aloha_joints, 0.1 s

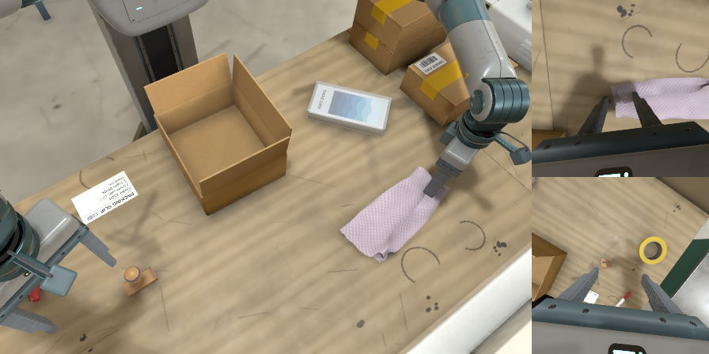R joints 121 53 -115 91 108 -90 14, 621 -399 241, 0 1 -100, 34 -94 -1, 100. L joints 79 34 -79 67 -98 88 46, 748 287 22, 1 -5 -100, 24 -97 5, 56. Torso joints 664. Camera 885 -258 809, -40 27 -88, 57 82 -1
[1.370, 0.590, -1.387, 1.163, -1.718, 1.528, 0.798, 0.44, 2.114, 0.924, -2.012, 1.590, 1.889, -1.563, 0.243, 0.78, 0.664]

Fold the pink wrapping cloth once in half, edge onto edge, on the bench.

[1.360, 0.588, -1.390, 1.159, -1.722, 1.518, 0.795, 0.44, 2.113, 0.923, -2.012, 1.589, 1.889, -1.563, 0.243, 0.78, 0.664]
